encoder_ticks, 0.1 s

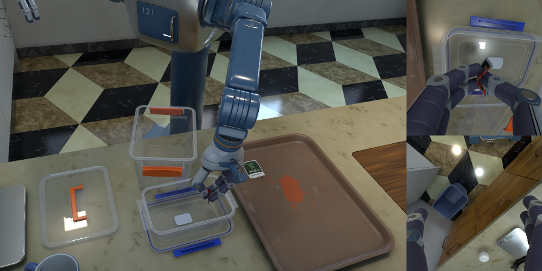R joints 161 0 76 0 -84 -90, 547 -225 316, 0 0 -100, 0 100 0, 126, tips 0 -75 146, 12 74 147, -12 74 147. L joints 123 25 48 -7 -68 118, 675 439 92, 10 -8 -99, 73 -67 13, 0, tips 0 14 144, 12 3 145, -12 2 146. Torso joints 650. Camera 1188 601 723, -71 -27 -65, -42 90 8
3883,2048,2915,2048,1091,1024,126,0,-75,146,12,74,147,-12,74,147,3450,2329,2589,1971,1269,3391,0,0,14,144,12,3,145,-12,2,146,650

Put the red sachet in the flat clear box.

3883,2048,2914,2048,1090,1024,126,0,-75,146,12,74,147,-12,74,147,3381,2301,2538,2040,1296,3389,0,0,2,139,12,13,140,-12,12,140,650
